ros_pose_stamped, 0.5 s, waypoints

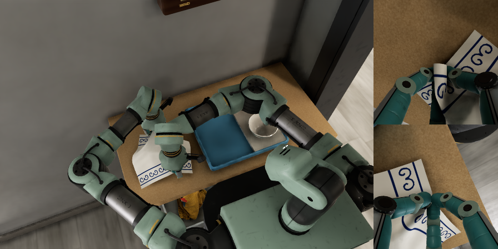R 356 178 55, -3 0 -100, -50 87 2, 0, tips 0 -15 144, 4 -2 145, -4 -1 145. L 556 198 35, 16 0 -99, -54 -84 -9, 2, tips 0 17 146, 5 2 148, -4 2 147. Base. Camera -74 246 1006, 53 -15 -84, -35 -94 -5
right_pose: {position: {x: 0.3559, y: 0.1780, z: 0.0554}, orientation: {x: 0.259, y: -0.966, z: -0.005, w: 0.015}}
right_gripper: {position: 0.0001}
right_thumb: {thumb_x: 0.0000, thumb_y: -0.0152, thumb_z: 0.1439}
right_index: {index_x: 0.0040, index_y: -0.0018, index_z: 0.1454}
right_middle: {middle_x: -0.0045, middle_y: -0.0013, middle_z: 0.1449}
left_pose: {position: {x: 0.5564, y: 0.1975, z: 0.0350}, orientation: {x: -0.955, y: 0.285, z: -0.075, w: 0.023}}
left_gripper: {position: 0.0019}
left_thumb: {thumb_x: 0.0000, thumb_y: 0.0168, thumb_z: 0.1457}
left_index: {index_x: 0.0051, index_y: 0.0018, index_z: 0.1480}
left_middle: {middle_x: -0.0042, middle_y: 0.0020, middle_z: 0.1474}
base: {forward: 0.0000, left: 0.0000, turn_left: 0.000}

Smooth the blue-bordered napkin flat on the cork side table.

right_pose: {position: {x: 0.3462, y: 0.1788, z: 0.0342}, orientation: {x: 0.259, y: -0.966, z: -0.005, w: 0.015}}
right_gripper: {position: 0.0371}
right_thumb: {thumb_x: 0.0000, thumb_y: 0.0082, thumb_z: 0.1291}
right_index: {index_x: -0.0320, index_y: -0.0181, index_z: 0.1101}
right_middle: {middle_x: 0.0306, middle_y: -0.0178, middle_z: 0.1107}
left_pose: {position: {x: 0.5620, y: 0.1972, z: 0.0564}, orientation: {x: -0.955, y: 0.285, z: -0.075, w: 0.023}}
left_gripper: {position: 0.0152}
left_thumb: {thumb_x: 0.0000, thumb_y: 0.0035, thumb_z: 0.1396}
left_index: {index_x: -0.0190, index_y: 0.0109, index_z: 0.1319}
left_middle: {middle_x: 0.0182, middle_y: 0.0112, middle_z: 0.1321}
